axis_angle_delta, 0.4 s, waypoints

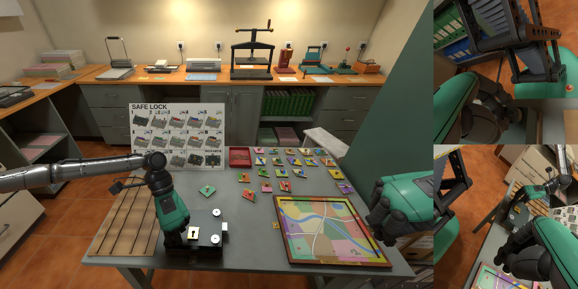R 298 -261 1081, 0 0 -100, -3 100 0, 0, tips 15 58 119, 22 45 123, 5 42 121, -10 42 58, -22 41 53. L 358 167 877, 1 -1 -100, 81 58 0, 0, tips 8 -46 121, 25 -61 126, 5 -50 122, -10 -41 57, -21 -41 52. Base. Head 6 34. Camera 112 8 1396, 80 9 -60, 11 -99 -1

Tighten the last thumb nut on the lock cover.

right position: -0.1 0.1 0.1; rotation: -0.70 -0.39 0.60 0.2; thumb: 0.1 -0.2 0.1; index: 0.0 -0.1 0.0; middle: 0.1 0.2 0.2; ring: 0.0 0.0 0.0; little: 0.0 0.0 0.0
left position: -0.3 0.4 -0.1; rotation: 0.01 0.00 -1.00 26.4; thumb: 0.9 -1.5 -0.7; index: -0.3 1.3 -0.5; middle: 0.0 0.4 -0.3; ring: -0.1 -0.1 -0.1; little: 0.0 0.0 0.0
base: 0.0 0.0 0.0
